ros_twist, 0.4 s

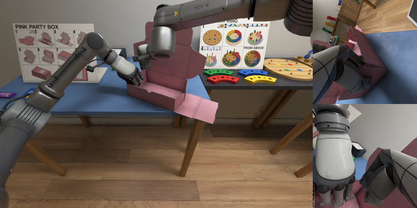R 723 65 921, 33 14 -93, 86 38 36, 0, tips 22 47 87, 19 50 134, 7 47 81, -11 43 71. L 694 112 846, 38 -18 -91, 45 89 1, 8, tips 17 -39 133, 25 -64 134, 7 -64 133, -11 -69 130. Base. Head 0 41. Camera 140 1 1208, 75 0 -66, 0 -100 0

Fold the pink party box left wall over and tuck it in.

right_twist: {linear: {x: 0.039, y: 0.036, z: -0.020}, angular: {x: 0.01, y: -0.02, z: 0.33}}
right_gripper: {position: 0.000}
right_thumb: {thumb_x: 0.000, thumb_y: 0.000, thumb_z: 0.000}
right_index: {index_x: 0.000, index_y: 0.000, index_z: 0.000}
right_middle: {middle_x: 0.000, middle_y: 0.000, middle_z: 0.000}
right_ring: {ring_x: 0.000, ring_y: 0.000, ring_z: 0.000}
left_twist: {linear: {x: 0.000, y: 0.000, z: 0.000}, angular: {x: 0.00, y: 0.00, z: 0.00}}
left_gripper: {position: 0.000}
left_thumb: {thumb_x: 0.000, thumb_y: 0.000, thumb_z: 0.000}
left_index: {index_x: 0.000, index_y: 0.000, index_z: 0.000}
left_middle: {middle_x: 0.000, middle_y: 0.000, middle_z: 0.000}
left_ring: {ring_x: 0.000, ring_y: 0.000, ring_z: 0.000}
cmd_vel: {linear: {x: 0.000, y: 0.000}, angular: {z: 0.000}}
head: {pan: 0.00, tilt: 0.00}
